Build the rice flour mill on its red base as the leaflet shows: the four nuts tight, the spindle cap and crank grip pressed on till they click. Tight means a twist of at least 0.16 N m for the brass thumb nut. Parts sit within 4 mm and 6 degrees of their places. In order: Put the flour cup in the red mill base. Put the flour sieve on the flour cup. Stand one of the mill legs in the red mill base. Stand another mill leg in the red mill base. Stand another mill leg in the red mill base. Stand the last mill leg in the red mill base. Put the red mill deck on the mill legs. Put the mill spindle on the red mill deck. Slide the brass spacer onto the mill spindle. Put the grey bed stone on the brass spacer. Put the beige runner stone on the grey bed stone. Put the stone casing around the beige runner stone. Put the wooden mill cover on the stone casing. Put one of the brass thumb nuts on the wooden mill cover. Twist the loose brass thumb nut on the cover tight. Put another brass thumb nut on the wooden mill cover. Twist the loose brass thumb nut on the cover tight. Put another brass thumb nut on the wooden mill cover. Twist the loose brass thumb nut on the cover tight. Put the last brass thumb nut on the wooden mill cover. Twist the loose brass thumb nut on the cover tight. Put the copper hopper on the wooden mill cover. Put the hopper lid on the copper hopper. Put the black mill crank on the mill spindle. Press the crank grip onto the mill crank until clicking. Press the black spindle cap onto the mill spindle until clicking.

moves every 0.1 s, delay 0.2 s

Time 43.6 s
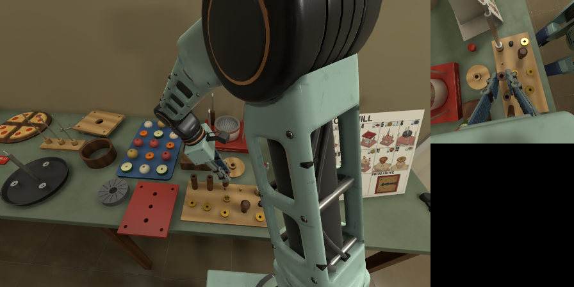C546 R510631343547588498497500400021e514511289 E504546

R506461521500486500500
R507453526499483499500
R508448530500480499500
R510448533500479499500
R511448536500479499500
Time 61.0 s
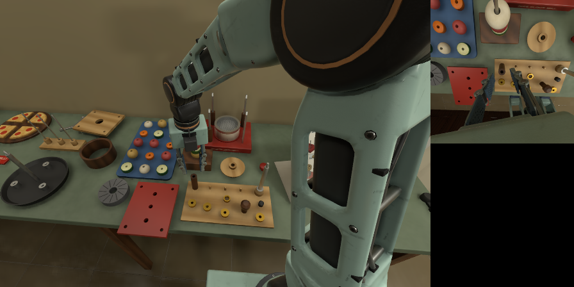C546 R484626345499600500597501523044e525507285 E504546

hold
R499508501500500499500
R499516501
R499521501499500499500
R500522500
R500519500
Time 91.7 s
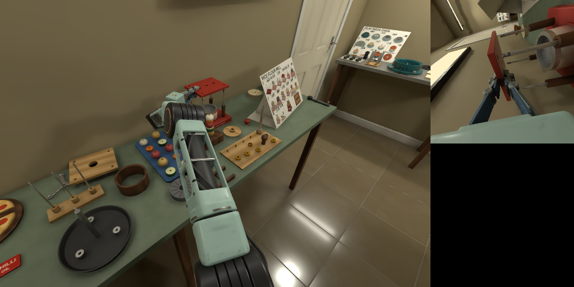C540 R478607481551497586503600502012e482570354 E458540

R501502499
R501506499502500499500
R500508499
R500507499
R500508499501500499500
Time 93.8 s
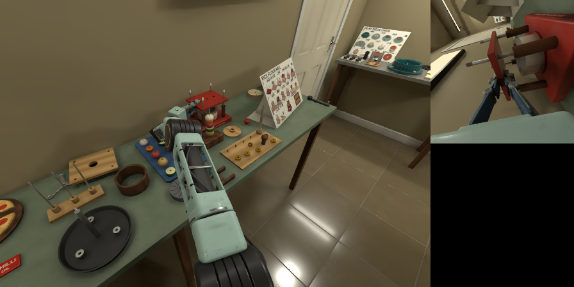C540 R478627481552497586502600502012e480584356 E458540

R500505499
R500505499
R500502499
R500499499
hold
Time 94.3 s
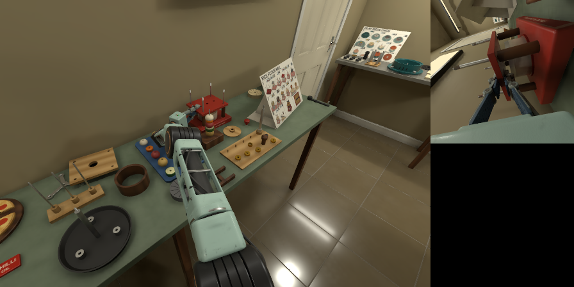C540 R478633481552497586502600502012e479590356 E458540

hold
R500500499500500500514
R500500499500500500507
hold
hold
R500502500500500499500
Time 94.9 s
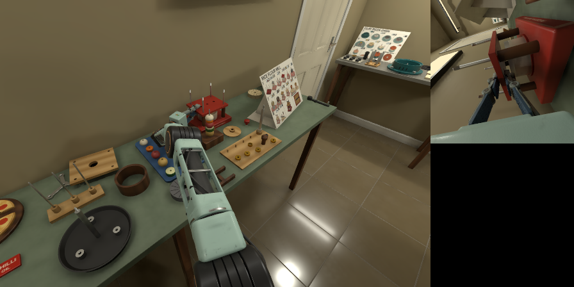C540 R478633482552498586501600502019e479589357 E458540

hold
hold
hold
R500501500
R500502500
hold
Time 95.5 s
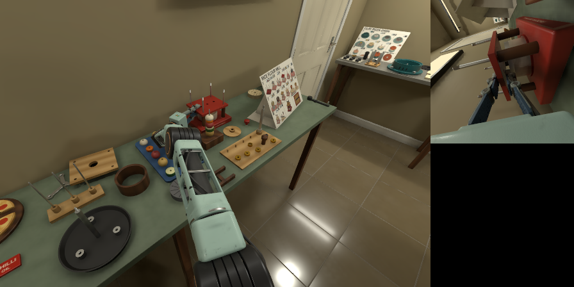C540 R478633482552497586502600502019e479590357 E458540

hold
R495501492
R490501484
R486500478
R485500476
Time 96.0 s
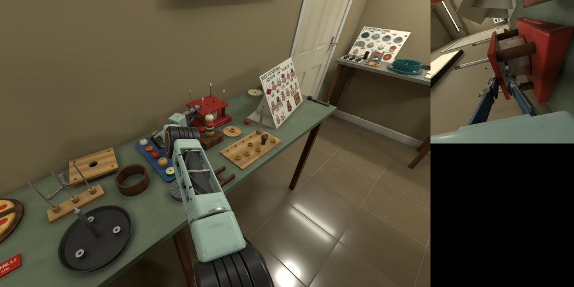C540 R476634479551497586502600502019e478589357 E458540

R484500477499498502500
R483500482496495506500
R483499490493490511500
R483499497490485516500
R481498496487481521500
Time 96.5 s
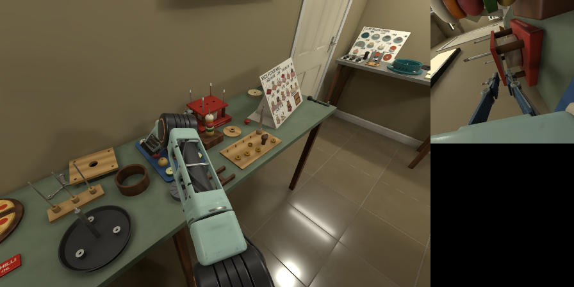C540 R467634468545504589496600498019e477578355 E458540

R479495489485478524510e549445491
R479493479484477525500
R481492469482476525500
R484492458480477523500
R488492447478477521505
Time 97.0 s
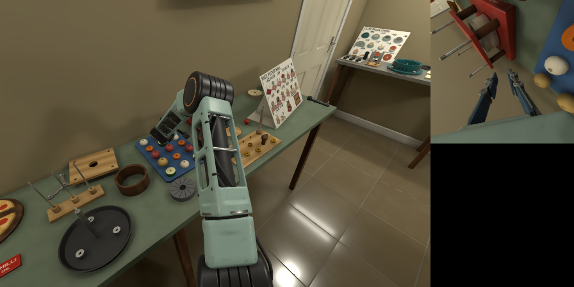C540 R456632461501536593464587467029e498551350 E458540

R493491440477478514500
R499490437477479507500
R502488436478482499500
R504485435478484492506
R503481437480486487500e451459447
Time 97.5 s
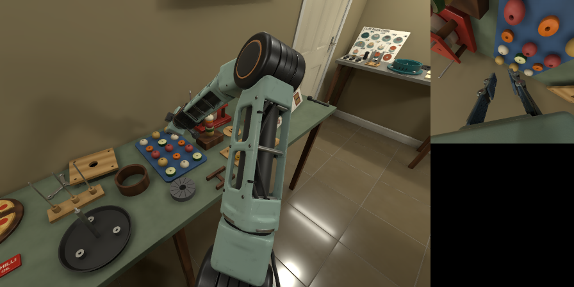C540 R452627429457564563468554423034e524530334 E458540

R505478437482489482500e453468448
R511478438483492477500e463476452
R516478439484495474500
R521478441485498472500
R525477442486500470500
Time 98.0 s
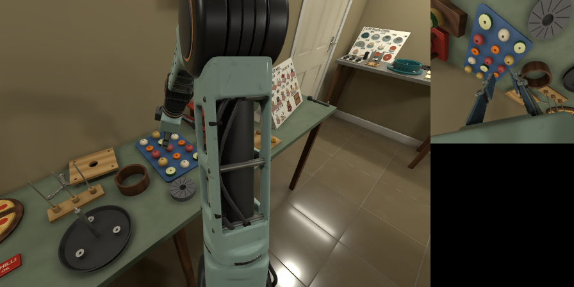C540 R456617394472591529498530404040e505510307 E458540

R527476443487503469500
R526475446489504469500
R523476451492505471500
R518479458494505476500
R513484469495504483500
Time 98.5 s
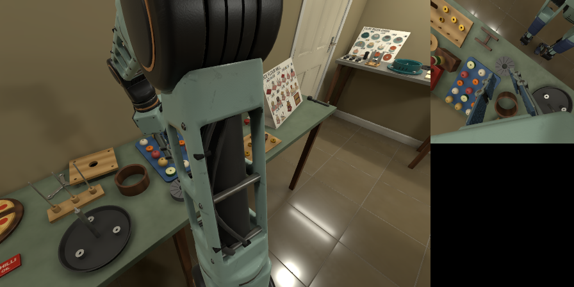C540 R469605363525597507504507400040e498506292 E458540

R509489479496503488500
R505495489
hold
R500500500499500499500
hold
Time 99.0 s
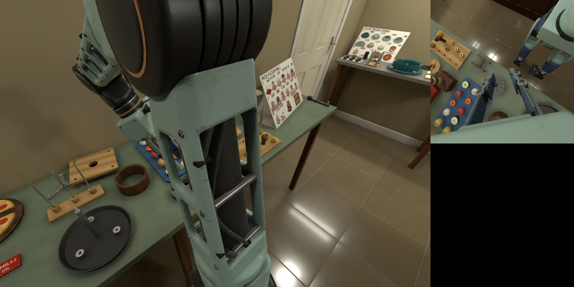C540 R474599350546589500499501400040e496506289 E458540

hold
B500498500
B500496500
B500493500
B500489500
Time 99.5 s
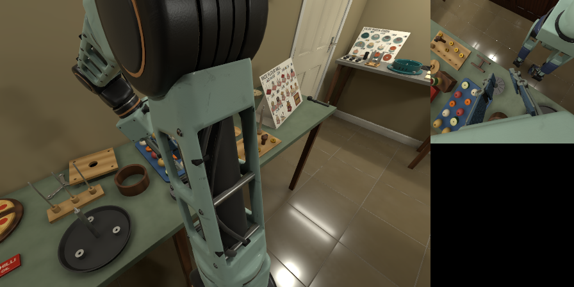C540 R474599350547588500499500400040e496506290 E458540

B501486500
B501484500
B501481500
B501478500
B501476499
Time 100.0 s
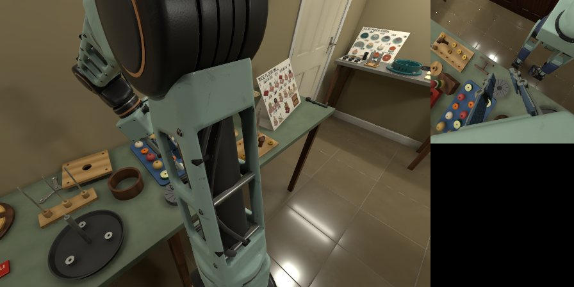C540 R474599350547588500499500400040e495506289 E458540

B501474499
B501471500
B501469500
B501467500
B501466500
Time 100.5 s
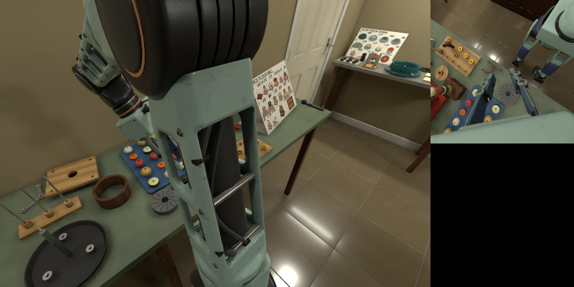C540 R474599350547588500499500400040e495506289 E458540

B501465500
B501463499
B501462499
B501462500
B501461500
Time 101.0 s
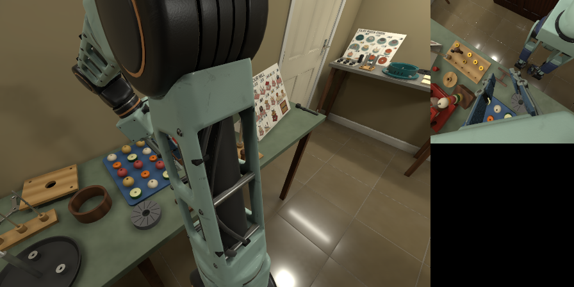C540 R474599350547588500499500400040e494506289 E458540

B502461500
B502460499
B501462499
B501462500
B501463500
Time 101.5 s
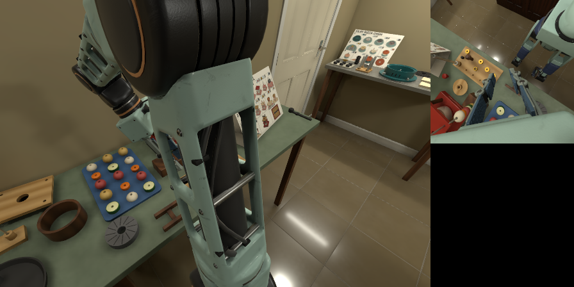C540 R474599350547588500499500400040e494506288 E458540

B501463500
B501465499
B502466499
B502468500
B501469500
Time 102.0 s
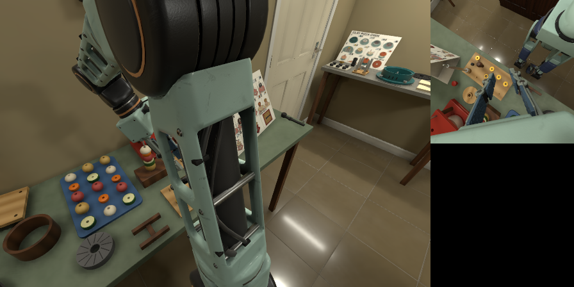C540 R474599350547588500499500400040e494506289 E458540

B500471500
B501474500
B501477500
B501479500
B501482500
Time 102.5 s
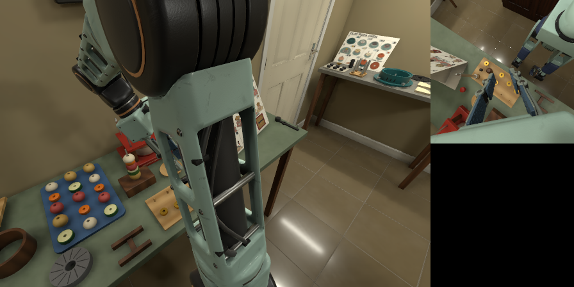C540 R474599350547588500499500400040e495506289 E458540

B500484500
B500487499
B500490499
B501493500
B500496500
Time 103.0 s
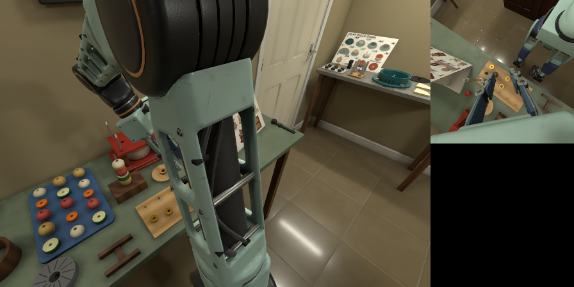C540 R474599350547588500499500400040e495506290 E458540

B500498500
B502496500
B505491500
B508485500
R501500501 B510480500
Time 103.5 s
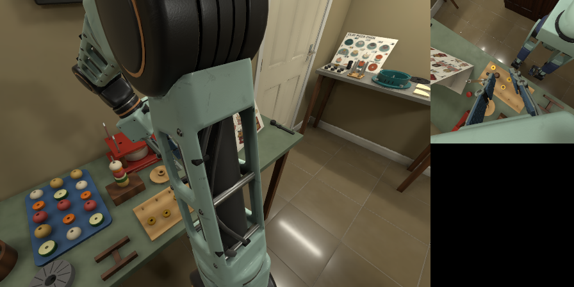C540 R474598350547588500499500400040e496506290 E458540

B512476500
B514472501
B515469501
B517466500
B518464500
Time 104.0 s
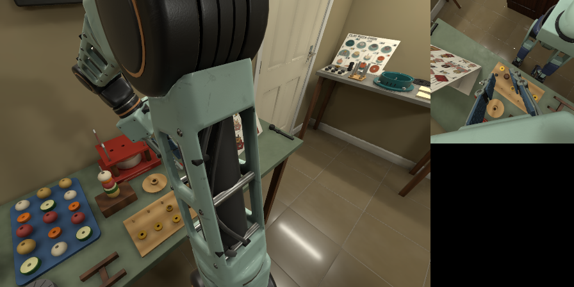C540 R474599350547588500499500400040e495506288 E458540

B518464500
B517465500
B517465500
B517466500
B516469500
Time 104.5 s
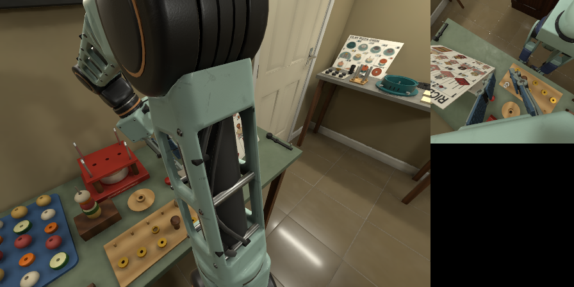C540 R474598350547588500499500400040e495506288 E458540

B514473500
B512476500
B510481500
B507486501
B505490501
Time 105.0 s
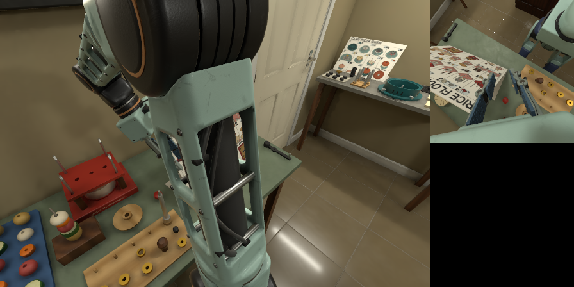C540 R474599350547588500499500400040e495506289 E458540

hold
hold
hold
hold
hold
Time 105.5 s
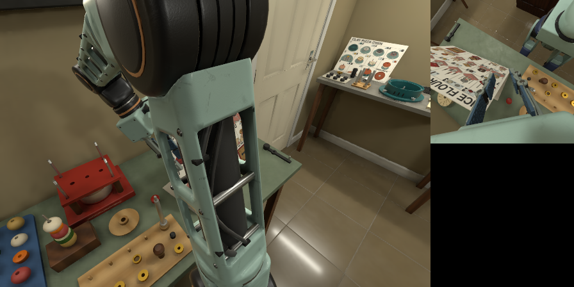C540 R474599350547588500499500400040e496506290 E458540

E505501
E525503
E556507
E589512
E613515
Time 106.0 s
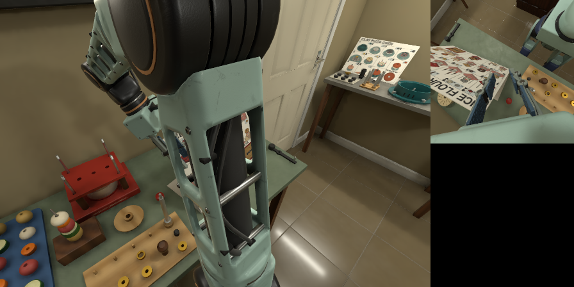C540 R481598352547588497494500400040e499506290 E461540

E623516
E616515
E594512
E559508
hold
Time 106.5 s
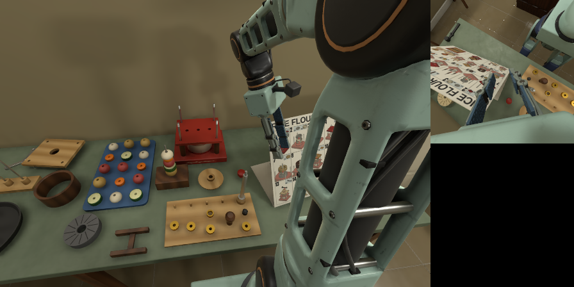C545 R554597343537588471439500421040e534504282 E495545

hold
hold
hold
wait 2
R492502499
R482505498
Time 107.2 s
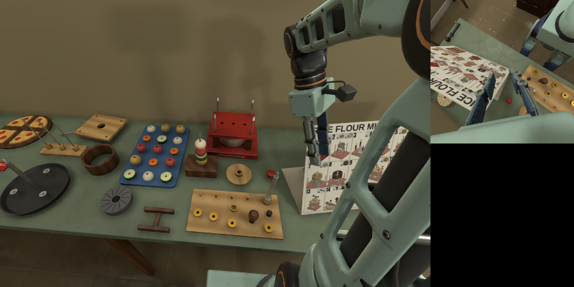C546 R570596334532588466428500431040e542504276 E504546

R471507497
R464509496
R461510495
R463510495
R472508496
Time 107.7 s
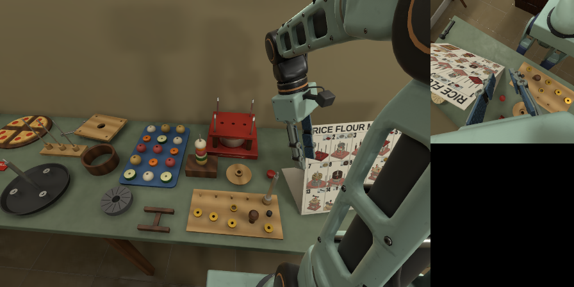C546 R559599333533588466428500431040e540503276 E504546

R481506497
R491503499
hold
hold
hold
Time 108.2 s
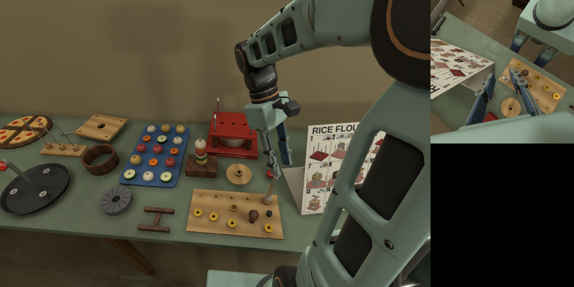C546 R545603331533588466428501431040e538504277 E504546

R500508500
R501516501
R501524501
R500528500
R500528499
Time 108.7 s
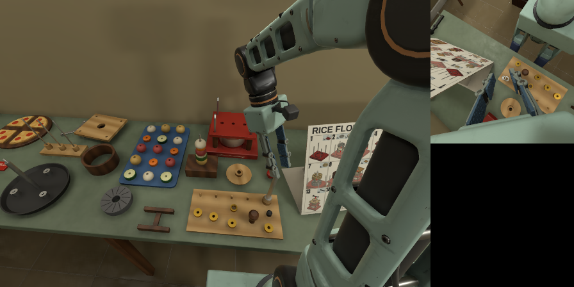C546 R546607331532588466428500431040e538504279 E504546

R500525500
R500520500
R500514500
R500508499
R500502500
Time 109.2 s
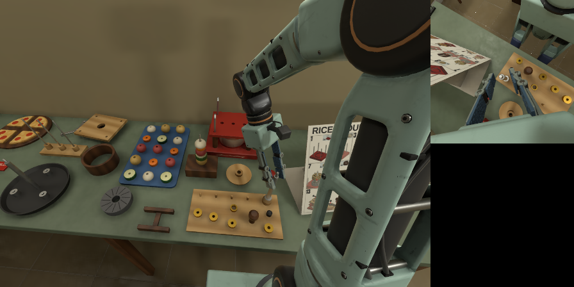C546 R546620331533588466428500431040e538507287 E504546

hold
R500499500500500500460
hold
hold
hold
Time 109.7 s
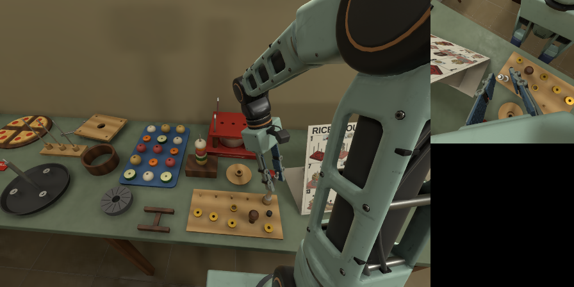C546 R546622331532588466428500431037e538507288 E504546

hold
hold
R500499500
R500491501
R500482501
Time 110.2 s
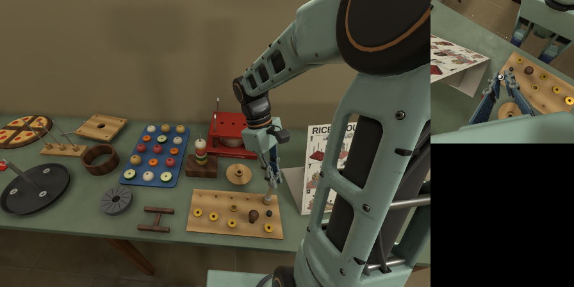C546 R546622331532588466428500431013e538507288 E504546

R500479500
R500482499
R500489500
hold
hold
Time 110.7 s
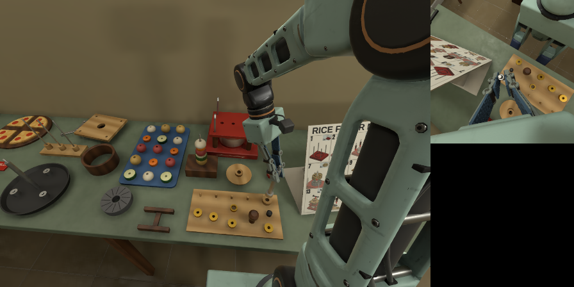C546 R546614331532588466428500431013e538505283 E504546

hold
R498495506500495500500
R495491514500488500500
R492486522500480500500
R490482529500473500500
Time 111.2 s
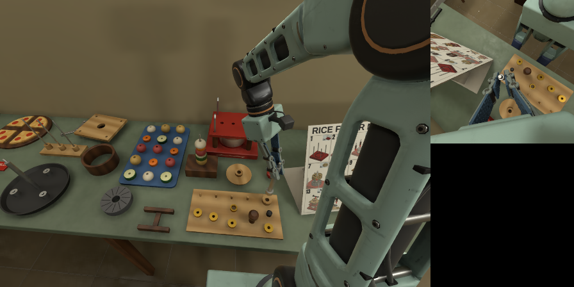C546 R545612333534588468432500427013e538505283 E504546

R487478535500467500500
R486476537500465500500
R486474539501463500500
R486474540501462500500
R486475540500463500500
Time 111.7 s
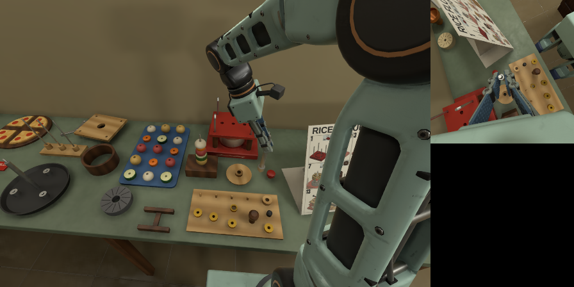C546 R539601350547588491482500402013e535505282 E504546

R485475540500463500500
R486475539501464500500
R485474539501463500500
R485474539501463500500
R485475539501463500500
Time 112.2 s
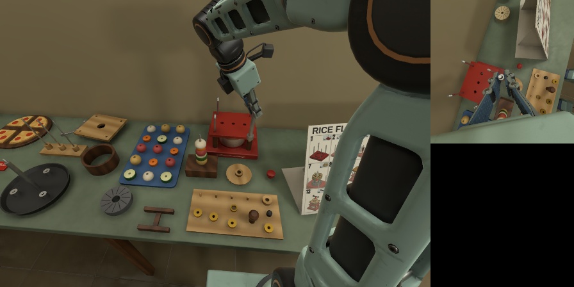C546 R531587372541588524550500414013e535504278 E504546

R486475538501464500500
R486475538501464500500e511502507
R487480533501468500500
R490485528501474499500
R492498519501482499500
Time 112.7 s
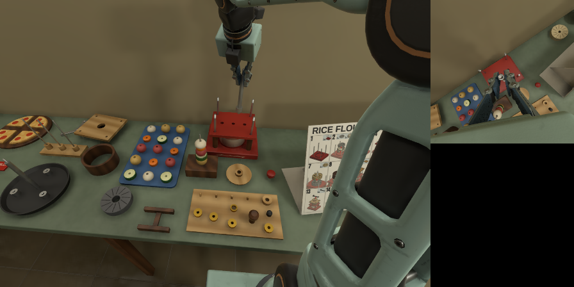C546 R523574393517588545594500465013e538504279 E504546

R495513511501488500500
R498527505
R500534501
R499531499
R499523498
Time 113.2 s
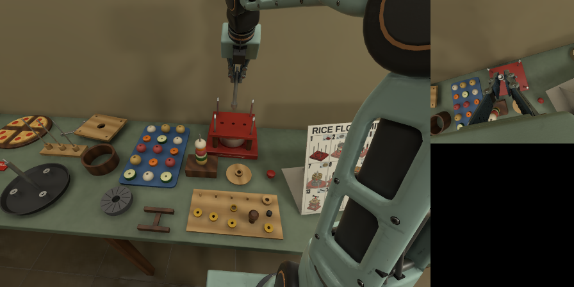C546 R520580401505587548599500490013e541506285 E504546

R500511498
hold
hold
hold
R502505501
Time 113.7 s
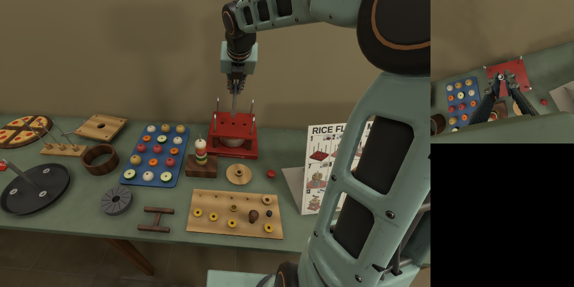C546 R520588401505587548599500490013e542507286 E504546

R503510502
R502512502
R501510501
R500509500
R500508499
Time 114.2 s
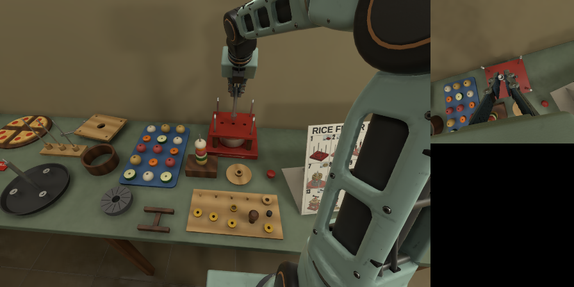C546 R521592402505587548599500489013e542507288 E504546

R500509499
R500509499
R500508500
R500506500
hold
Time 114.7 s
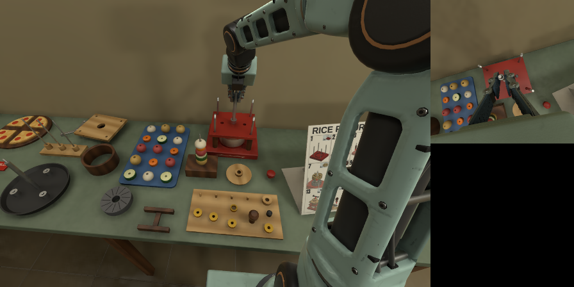C546 R521598402505587548599500490013e542508289 E504546

hold
hold
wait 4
R499500500500500499517
hold
hold
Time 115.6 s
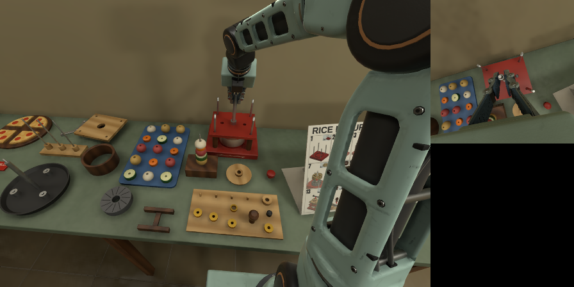C546 R521599402506587548599499490013e542508290 E504546

hold
hold
R500500500
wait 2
R500494494
R499487488
R499480482
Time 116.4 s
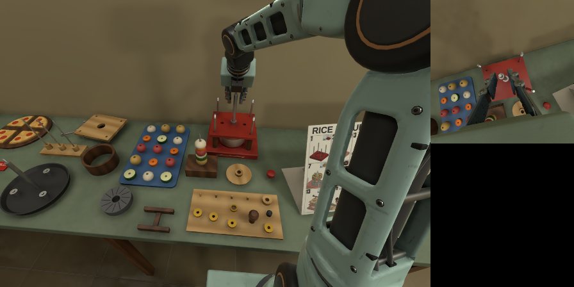C546 R521599402506587548599499490030e542508290 E504546

R499479480
R498482483
R498487488
R500493494499500501500
hold
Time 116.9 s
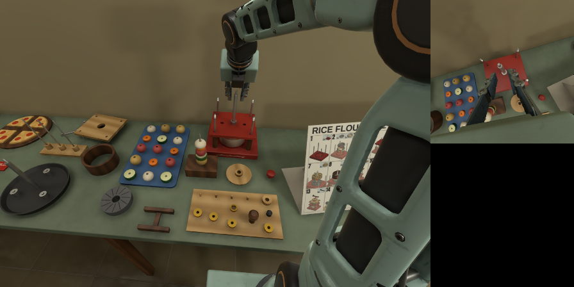C546 R520590393506587549599499490030e540504279 E504546

hold
hold
hold
hold
R500498500
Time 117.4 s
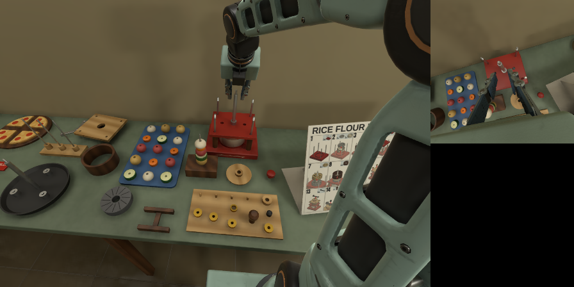C546 R520588392505588548599499490030e540504277 E504546

R500492500e501492501
R500483500e501483501
R500477500e501479500
R500475500e500479499
R500476500e500479499
R499479500e500479500
